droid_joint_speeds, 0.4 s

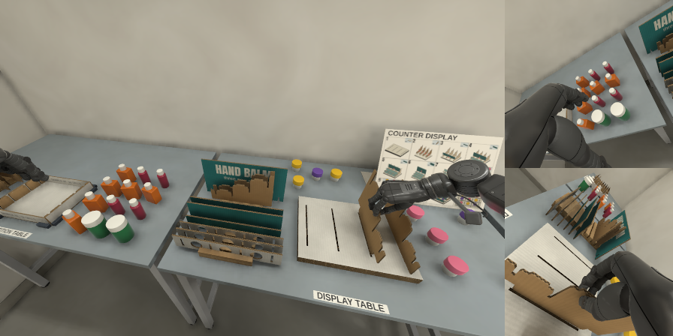R joints 60 76 -68 78 132 -66 -91, 444 -426 1000, 19 12 -97, 24 96 17, 0, tips 15 39 124, 24 54 125, 6 55 125, -10 43 56, -22 42 50. L joints 68 96 -40 118 90 -79 25, 357 428 1216, 1 0 -100, -100 0 -1, 96, tips 15 12 123, 21 -106 124, 4 -106 125, -13 -107 122, -28 -104 102. Torso joints 384. Base. Head -3 39. Camera 76 -5 1488, 78 -5 -62, -6 -100 0

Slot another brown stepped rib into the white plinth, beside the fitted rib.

[0.00, -0.03, -0.01, -0.05, -0.01, -0.04, 0.02, 1.00, 0.000, 0.000, 0.000, 0.000, 0.000, 0.000, 0.000, 0.000, 0.000, 0.000, 0.000, 0.000, 0.000, 0.000, 0.000, 0.00, 0.00, 0.00, 0.00, 0.00, 0.00, 0.00, 0.00, 0.000, 0.000, 0.000, 0.000, 0.000, 0.000, 0.000, 0.000, 0.000, 0.000, 0.000, 0.000, 0.000, 0.000, 0.000, 0.000, 0.000, 0.000, 0.000, 0.00, 0.00]
